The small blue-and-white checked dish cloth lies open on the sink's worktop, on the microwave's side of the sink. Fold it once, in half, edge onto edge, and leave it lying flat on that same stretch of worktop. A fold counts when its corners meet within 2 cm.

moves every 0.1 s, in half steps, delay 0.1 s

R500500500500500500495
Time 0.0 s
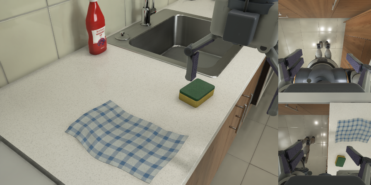C536 R533554332500600500418500557120e593527334 L621557294500600500418500558120e677529272

R495504504
R483512510500500500481
R465524522
R446538535500500500465
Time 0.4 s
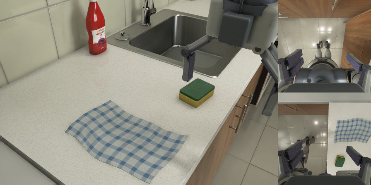C536 R531556333500600500418500557120e592527334 L621557294500600500418500558120e677529272

R431548544
R424554549500500500460
R420556551500500500460e431526524
R418556552500500503467
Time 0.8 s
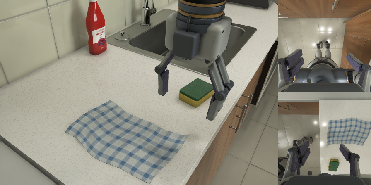C536 R517565341501600500418501557077e582530338 L621557294500600500418500558120e678529272

R420558551500500503500
R425560547500500503494
R433562543
R442566537
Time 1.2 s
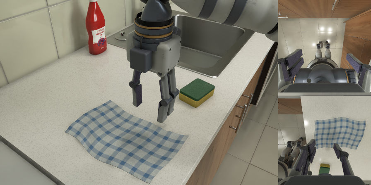C536 R502577351501600500418501557055e568536345 L621557294500600500418500558120e678529272

R449564530
R454562526
R463552520499500502500
R474536516
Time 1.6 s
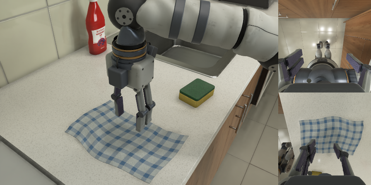C536 R492589357501600500418500558055e559543350 L621557294500600500418500558120e678529272

R486520510
hold
hold
hold
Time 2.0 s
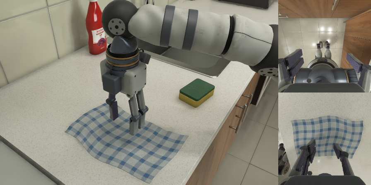C536 R490593359500600500418500558055e556546352 L621557294500600500418500558120e678529272

hold
hold
R498510499
R496524499
R493540500e493516485
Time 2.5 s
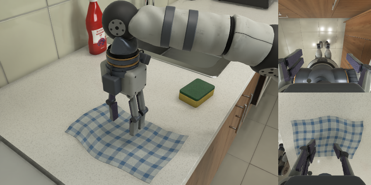C536 R490594359500600500418500557055e556546352 L621557294500600500418500558120e678529272

R490548500
R493546500
R496538499
R498526499
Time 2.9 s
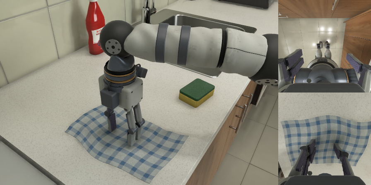C536 R488603359500600500418500557055e555550350 L621557294500600500418500558120e678529272

R500516500
R500518500
hold
hold
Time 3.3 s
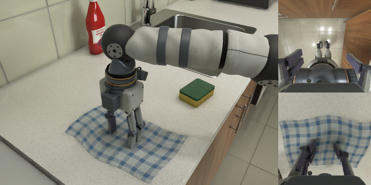C536 R488604359499600500418499557056e555550349 L622557294500600500418500558120e678529272

hold
R497514500498500499490
R497510500498500499490
R497508500500500500490
hold
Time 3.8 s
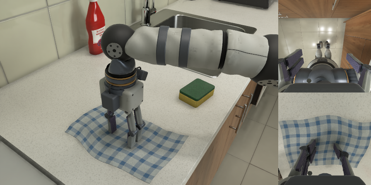C536 R488604359500600500418500557052e555550349 L621557294500600500418500558120e678529272

R499510502500502500491
hold
hold
R497510500500500500490
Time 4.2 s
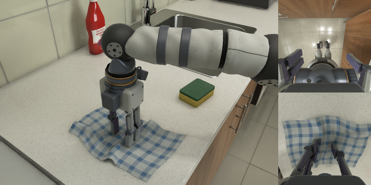C536 R488604359500600500418500558040e555550349 L621557294500600500418500558120e678529272

hold
hold
hold
R497510500500500500493
hold
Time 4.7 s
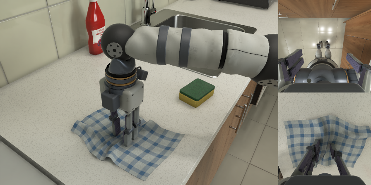C536 R488604358500600500418500558031e555550349 L621557294500600500418500558120e678529272

hold
hold
R499510502500500500490
R499510502500500500490
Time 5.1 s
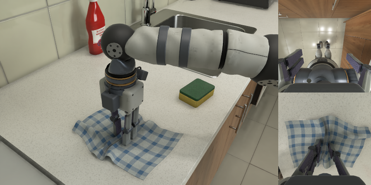C536 R488604358500600500418500557024e555550349 L621557294500600500418500558120e678529272

hold
hold
R496508502500500500494
hold
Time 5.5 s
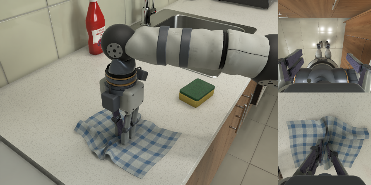C536 R488604358500600500418500557012e555550349 L621557294500600500418500558120e678529272

R499508502
hold
R499508502500502500495
R499510502500502500495
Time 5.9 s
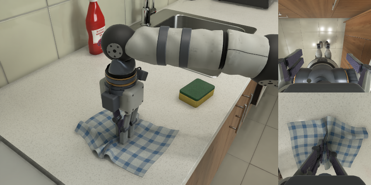C536 R488604359500600500418500557008e555550349 L621557294500600500418500558120e678529272

hold
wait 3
R499502502502500501500
R499492502502500504500
R500472500507500510500
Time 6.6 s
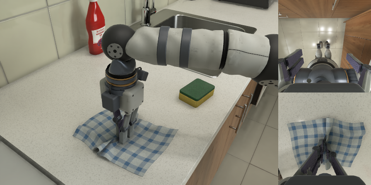C536 R488604359499600500418499558007e555549348 L621557294500600500418500558120e678529272

R501452498511500515500
R504438498515500520500
R501432498519500526500
R500430500522500528500e549476452
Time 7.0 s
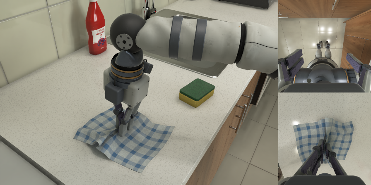C536 R488596359489599507419487557006e561544344 L621557294500600500418500558120e677529272

R496430502523500529500
R491436506524500532500
R485444511524500532500
R476454517524500532500
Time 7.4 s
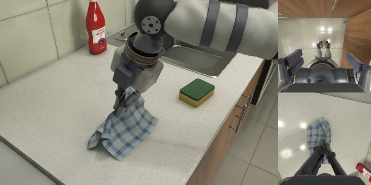C536 R488582359470593521424463554003e571540335 L621557294500600500418500558120e677529272

R467464523522500531500
R452478532522500531500
R441490541521500530490
R433500546520500527500e473532493
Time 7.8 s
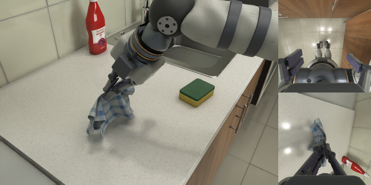C536 R481575363451580534434441546003e574540331 L621557294500600500418500558120e677529272

R435504547517500524500
R449504537513500519500
R464504526510500514500
R482502512
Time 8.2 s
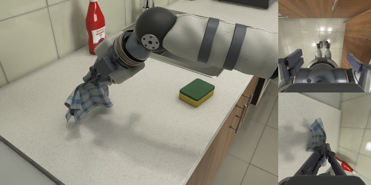C536 R469575372440568543445426539003e569546331 L621557294500600500418500558120e678529272

R494502505502500504500
hold
hold
hold
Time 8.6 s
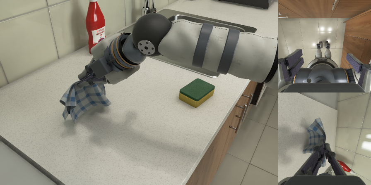C536 R467575374437564544448423537003e568547331 L621557294500600500418500558120e678529272

hold
hold
hold
hold
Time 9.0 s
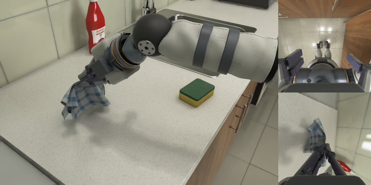C536 R467575374437564544448423537003e568547331 L621557294500600500418500558120e677529272

hold
hold
hold
hold
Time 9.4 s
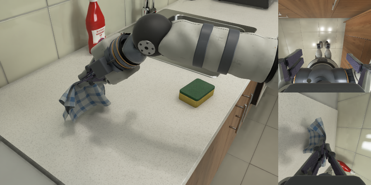C536 R467575374437564544448423537003e568547331 L621557294500600500418500558120e677529272

hold
hold
hold
hold
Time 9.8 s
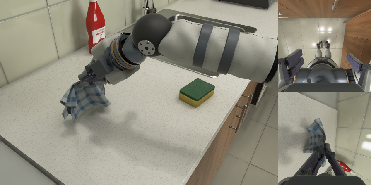C536 R467575374437564544448423537003e568547331 L621557294500600500418500558120e677529272

hold
hold
hold
hold
hold
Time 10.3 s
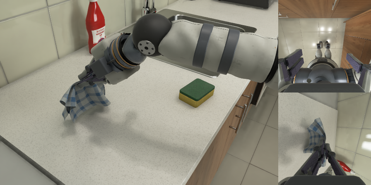C536 R467575374437564544448423537003e568547331 L621557294500600500418500558120e678529272

hold
hold
R501510498
R506520495
R515536489498500496500
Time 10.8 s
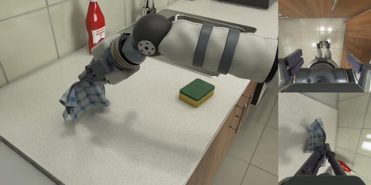C536 R467575373437564544448423537003e568547331 L621557294500600500418500558120e678529272

R526548481496500492500
R535556476492500487500
R541556470489500485500
R544552470487500483500e520500482
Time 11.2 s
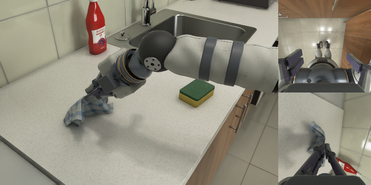C536 R472584370440568542444427539003e571547327 L621557294500600500418500558120e677529272

R545550468489500485500e518502481
R542546469492502487500
R539542469494502491500
R536536474
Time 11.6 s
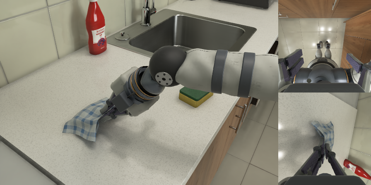C536 R480594364447576537438435544003e575547323 L621557294500600500418500558120e677529272

R533532477500500500500
R526522484
R517514487
R506506495
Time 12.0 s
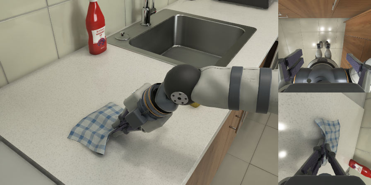C536 R487600360447577537438436544003e581548318 L621557294500600500418500558120e677529272

hold
hold
hold
hold
R505492496
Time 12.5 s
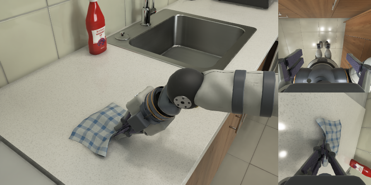C536 R488601359448577537437436545003e582548318 L621557294500600500418500558120e677529272

R513486492
R523480485
R531484478
R533496474
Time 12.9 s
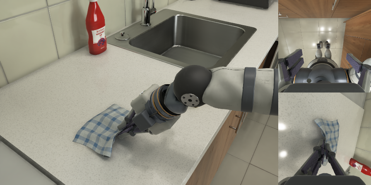C536 R491598357447577537438436545003e584547317 L621557294500600500418500558120e677529272

R531512478
R524520483
R515518489
R509510494
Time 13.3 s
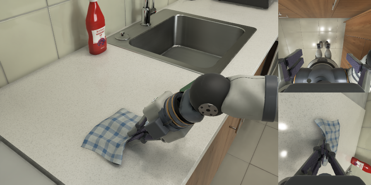C536 R496600353447577537438436545003e591547314 L621557294500600500418500558120e677529272

hold
hold
hold
R495490504502500501500
R487478508e494502501
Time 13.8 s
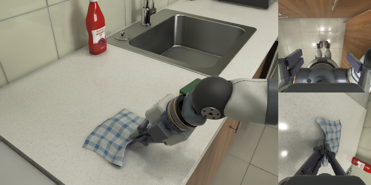C536 R497601352448577537437436545003e592548313 L621557294500600500418500558120e677529272

R478456514503500502500
R470440521502500504500
R463428528504500505500
R459424530
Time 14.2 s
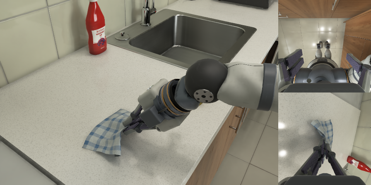C536 R493592356447576538438434544003e589547315 L621557294500600500418500558120e678529272

R455422532504500505500
R451422534503498507500
R446432538503498507500
R440446543e443498548
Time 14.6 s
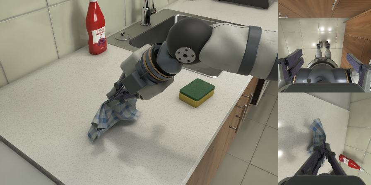C536 R483576362445573539440432542003e582542322 L621557294500600500418500558120e678529272

R431468549502500504500
R423484553
R422494555
R427498551
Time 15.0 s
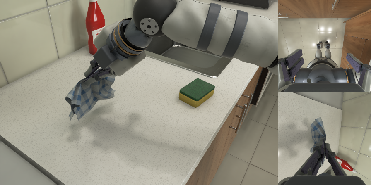C536 R470570372445573541441431542003e568543334 L621557294500600500418500558120e678529272

R444502541
R460502528
R479500512
hold
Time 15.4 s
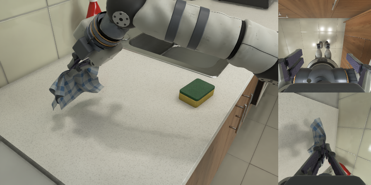C536 R460570379444572540441431542003e557548347 L621557294500600500418500558120e678529272

hold
hold
hold
hold
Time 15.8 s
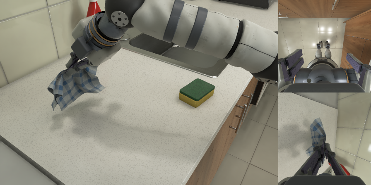C536 R459570379443572540441431541003e556548348 L621557294500600500418500558120e677529272

hold
hold
hold
hold
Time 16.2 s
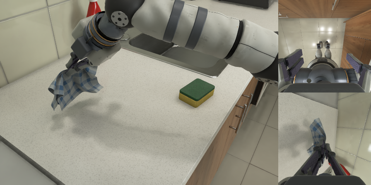C536 R459570379443572540441431541003e556548348 L621557294500600500418500558120e677529272

hold
hold
hold
hold
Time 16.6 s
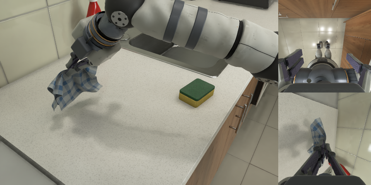C536 R459570379443572540441431541003e556548348 L621557294500600500418500558120e677529272

hold
hold
hold
hold
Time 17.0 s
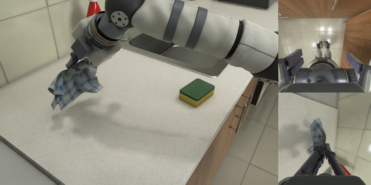C536 R459570379443572540441431541003e556548348 L621557294500600500418500558120e677529272

hold
hold
hold
hold
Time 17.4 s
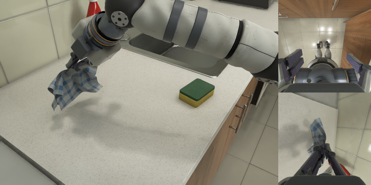C536 R459570379443572540441431541003e556548348 L621557294500600500418500558120e677529272

hold
hold
hold
hold
hold
